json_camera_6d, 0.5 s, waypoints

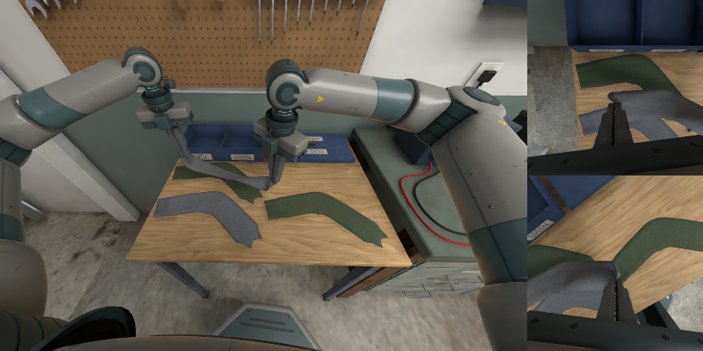R 33 7 515, -3 67 74, 72 53 -44, 3. L -262 -70 589, 5 68 73, 99 -12 5, 2. Base. Head 6 46. Camera 531, 0 -69 -73
{"right": {"position": [0.033, 0.007, 0.515], "rotation": [0.689, -0.527, 0.498, 0.725, 0.527, -0.445], "gripper": 0.003}, "left": {"position": [-0.262, -0.070, 0.589], "rotation": [-0.118, -0.721, 0.683, 0.992, -0.118, 0.047], "gripper": 0.002}, "base": [0.000, 0.000, 0.000], "head": [0.112, 0.808]}

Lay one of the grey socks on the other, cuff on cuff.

{"right": {"position": [-0.013, 0.015, 0.506], "rotation": [0.693, -0.523, 0.497, 0.721, 0.531, -0.446], "gripper": 0.006}, "left": {"position": [-0.307, -0.062, 0.580], "rotation": [-0.127, -0.720, 0.682, 0.991, -0.120, 0.058], "gripper": 0.000}, "base": [0.000, 0.000, -0.001], "head": [0.112, 0.808]}
